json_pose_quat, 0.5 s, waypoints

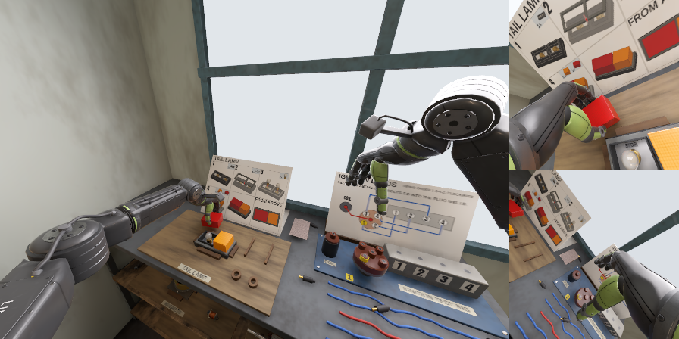R 455 -262 344, 0 0 -100, 100 0 0, 96, tips 15 -12 123, 21 106 124, 4 106 125, -13 107 122, -28 104 102. L 709 174 70, 0 0 -100, -97 23 0, 50, tips 16 -14 124, 21 -80 125, 4 -80 125, -13 -79 122, -28 -76 109. Base. Camera 117 -2 558, 91 -1 -41, -1 -100 0
{"right": {"position": [0.455, -0.262, 0.344], "rotation": [0.002, -0.707, -0.707, 0.000], "gripper": 0.096, "thumb": [0.015, -0.012, 0.123], "index": [0.021, 0.106, 0.124], "middle": [0.004, 0.106, 0.125], "ring": [-0.013, 0.107, 0.122], "little": [-0.028, 0.104, 0.102]}, "left": {"position": [0.709, 0.174, 0.070], "rotation": [0.001, -0.621, 0.784, 0.001], "gripper": 0.050, "thumb": [0.016, -0.014, 0.124], "index": [0.021, -0.080, 0.125], "middle": [0.004, -0.080, 0.125], "ring": [-0.013, -0.079, 0.122], "little": [-0.028, -0.076, 0.109]}, "base": [0.000, 0.000, 0.000]}

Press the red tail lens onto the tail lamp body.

{"right": {"rotation": [0.001, -0.707, -0.707, 0.000]}, "left": {"position": [0.645, 0.167, 0.120], "rotation": [0.002, -0.565, 0.825, -0.001], "gripper": 0.036, "thumb": [0.017, -0.043, 0.118], "index": [0.021, -0.063, 0.122], "middle": [0.004, -0.071, 0.123], "ring": [-0.013, -0.075, 0.121], "little": [-0.027, -0.075, 0.109]}}
